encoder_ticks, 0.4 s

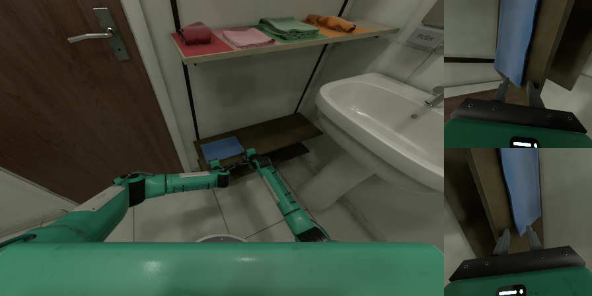R joints 16 11 -22 78 19 -33 -95, 708 -138 410, 77 30 -56, 52 21 83, 36. L joints 46 14 -92 80 -8 -84 18, 630 61 412, 78 30 -55, -51 -20 -83, 39. Torso joints 369. Base. Head 0 50. Camera 131 0 1156, 64 0 -77, 0 -100 0
2227,2168,1797,2936,2269,1667,967,36,2572,2207,1002,2953,1954,1096,2251,39,369,0,0,2048,2048,2616

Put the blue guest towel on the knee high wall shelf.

2249,2188,1799,3056,2253,1410,1021,60,2593,2242,1078,3079,2112,1039,2156,60,369,0,0,2048,2048,2616
